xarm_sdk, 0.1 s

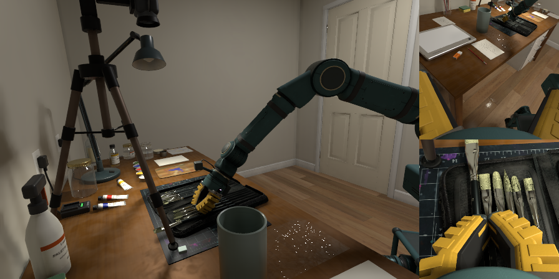R 271 -852 41, 47 -48 -74, -64 -76 8, 0. L 521 83 328, -11 -95 -30, -99 12 2, 87. Camera 825 -604 383, -92 -33 -21, -33 94 -6
right.set_servo_cartesian([270.8, -851.8, 40.6, 173.8, -41.7, -36.1])
right.set_gripper_position(0)
left.set_servo_cartesian([521.2, 83.2, 327.9, 177.0, -72.5, -93.8])
left.set_gripper_position(848)

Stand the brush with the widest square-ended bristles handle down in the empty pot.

right.set_servo_cartesian([279.8, -859.9, 39.6, 173.6, -41.7, -36.1])
left.set_servo_cartesian([521.3, 82.8, 327.6, 177.0, -72.4, -93.8])
